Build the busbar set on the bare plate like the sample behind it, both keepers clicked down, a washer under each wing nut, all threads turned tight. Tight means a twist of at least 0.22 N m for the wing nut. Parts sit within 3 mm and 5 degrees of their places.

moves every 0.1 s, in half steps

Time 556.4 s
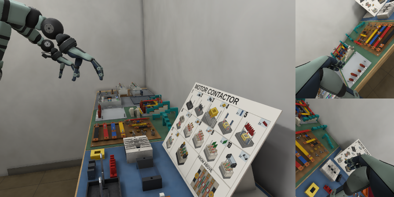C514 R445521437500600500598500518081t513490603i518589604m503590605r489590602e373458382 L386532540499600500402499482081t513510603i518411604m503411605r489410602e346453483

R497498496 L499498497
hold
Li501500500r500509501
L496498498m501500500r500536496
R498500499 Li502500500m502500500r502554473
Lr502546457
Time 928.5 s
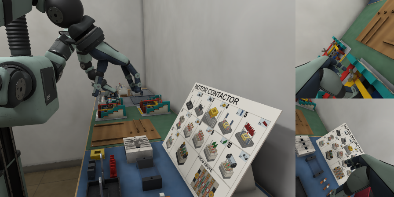C514 R482521369500600500589500546081t513490603i518589604m503590605r489590602e425494309 L444576548499600500402498480032t512491604i512431605m506463562r491466555e413465525

L491512520
L495520506
L507516486
L515506469
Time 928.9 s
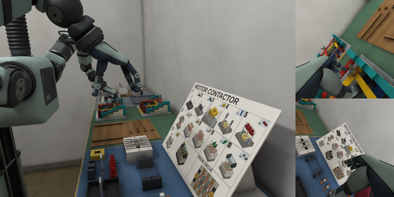C514 R482521369500600500589500546081t513490603i518589604m503590605r489590602e425494309 L444579550499600500402499480032t512491604i512431605m506463562r491466555e413467528

L498500462
L475498464
L455498483501500498500
L451500501
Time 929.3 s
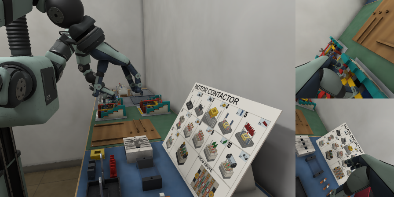C514 R482522369500600500589500546081t513490603i518589604m503590605r489590602e425494309 L440579543499600500402499480034t512491604i512426605m506463562r491466555e412466527

L464500525i501506500
L480498537i500508500
L490488531i499509500e510498494
L494478517i498508500e526492479
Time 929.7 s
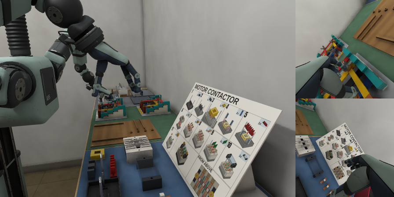C514 R482521369500600500589500546081t513490603i518589604m503590605r489590602e425494309 L436578548499600500402499481032t512491604i515430605m506463562r491466555e409467529

L497482507i498505500e522492482
L499492502500500500500i499499500
Li500497500
Li500496500
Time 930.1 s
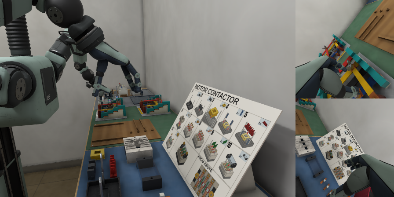C514 R482521369500600500589500546081t513490603i518589604m503590605r489590602e425494309 L436576549499600500402499480031t513491604i512433605m506463562r491466555e412466527

Lt500498500i500502500
L503500499500492500500t500495500i500507500
L509500500500484500500t500491500i500511500
L516498499500474500500t500489500i500511500
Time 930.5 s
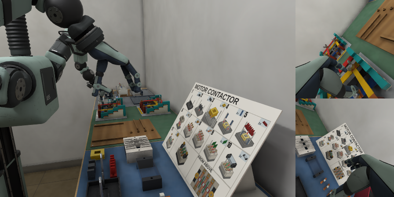C514 R482521369500600500589500546081t513490603i518589604m503590605r489590602e425494309 L437576549499600500403499475024t513487604i513438605m506463562r491466555e413465526

L521498499500468500500t500489500i500505500
L523498498500464500500t500497500i500504500
L523498498500462500500t500497500
L522498500500464500500i500503500
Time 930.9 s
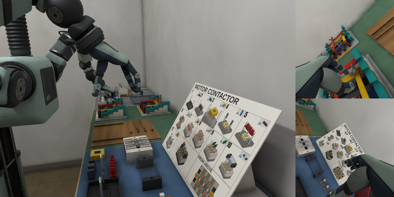C514 R482521369500600500589500546081t513490603i518589604m503590605r489590602e425494309 L442576549499600500413499451013t513479604i513444605m506463562r491466555e421464518

L521500499500466500500t501494498i501507498m500500499r500500499
L518500500500468500500t500498500i500501500m499500500r500500501
L516498499500474500500i500499500
L512498499500480500500m500500501r500500501
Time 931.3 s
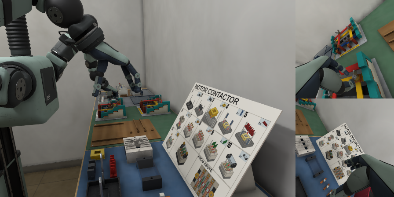C514 R482521369500600500589500546081t513490603i518589604m503590605r489590602e425494309 L446576549498600500426499433009t513476604i513447605m505463562r491466556e430465508

L506502501500486500500
L502516501500492500500
L499532502
L499532502
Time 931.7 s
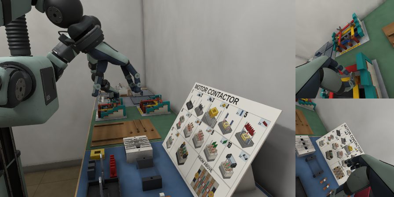C514 R482521369500600500589500546081t513490603i518589604m503590605r489590602e425494309 L447579549498600500431499428010t513477605i513445605m505463563r491466556e435468506

L497524501
L497512501
hold
hold
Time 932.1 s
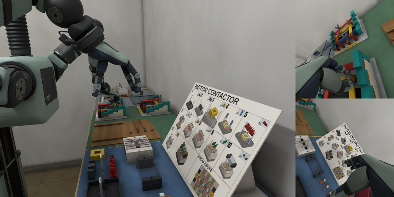C514 R482521369500600500589500546081t513490603i518589604m503590605r489590602e425494309 L447582549498600500431499428010t513477605i513445605m505463563r491466556e437471508

hold
L496500500t500498500i500501500
Lt500494500i500504500
hold
L497498501501506498500t500495500i500504500e503504504
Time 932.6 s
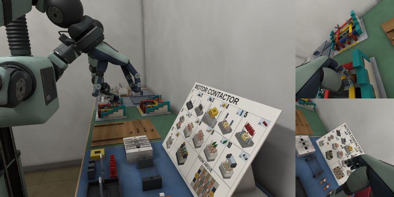C514 R482521369500600500589500546081t513490603i518589604m503590605r489590602e425494309 L447582549498600500431499428005t513473605i513447605m505463563r491466556e437471509

L496498500500532500500t500495500i500499500e479504539
L495500502500562500500t500497499i500503499
L495500502498582499500t500493497i501509497m500500498r500500498
L494500504498596499500t501489495i503515495m500500497
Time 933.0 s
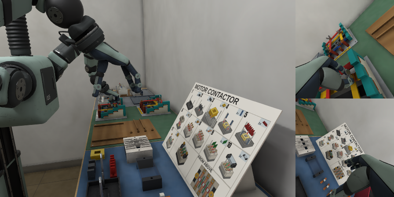C514 R482522369500600500589500546081t513490603i518589604m503590605r489590602e425494309 L447582549498600500409498459003t514470604i513447605m505463562r491466556e428471521

L495498502500604500500t500488495i503516494r500500497
L496498500500606500500i503515495m500500497
L496498498499606502500t497490497m500500497r500500498
L495498497499606502500t496492497i501512496r500500498
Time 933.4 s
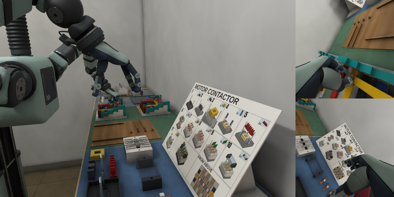C514 R482521369500600500589500546081t513490603i518589604m503590605r489590602e425494309 L447582549498600500406499533001t516469604i513448605m506463559r492466553e422477532

L495498497499604502500t496491497i501513496m500500497r500500498
L493498497499604502500t496490496i502515495r500500498
L493500497499606502500m500500497r500500498
L493500497499604502500r500500498e515538511
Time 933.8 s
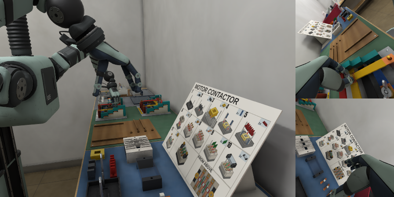C514 R482521369500600500589500546081t513490603i518589604m503590605r489590602e425494309 L447582550499600500455499589002t515469604i513447605m506463556r492466550e426486536

L491500496499604502500m500500498r500499498e515530505
L488498497498604504500e533530491
L488498497498592504500e543526480
L488500497498568504500t499487496m500499499r500499499e534516479
